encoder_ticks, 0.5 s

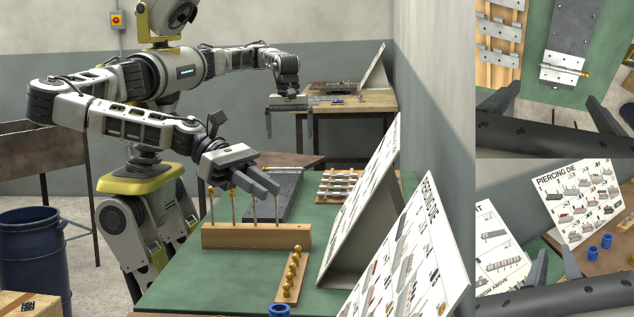R joints 96 93 -112 107 12 -35 -95, 509 -537 202, 86 -34 -37, -37 -93 0, 24. L joints 90 77 -93 134 -92 88 -22, 308 275 143, -1 0 -100, -99 -17 0, 110. Torso joints 429. Base. Camera 872 -1593 511, -36 91 -22, 93 36 -5
3142,3102,777,3267,2188,1645,966,24,3077,2919,991,3576,1006,3054,1793,110,429,0,0,2048

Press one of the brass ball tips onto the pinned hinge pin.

3053,3044,715,3213,1954,1652,1232,24,3077,2918,991,3576,1006,3054,1793,110,429,0,0,2048
